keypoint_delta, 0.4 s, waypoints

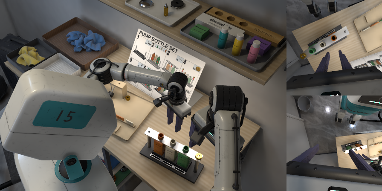R 173 757 432, 0 100 0, -54 0 84, 128. L 115 1046 767, 1 100 1, -59 0 81, 39. Base. Camera 1226, -1 74 67, 100 1 0

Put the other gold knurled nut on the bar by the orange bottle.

R500500500500500500500500500 L432535600476499467519500527 B500500500
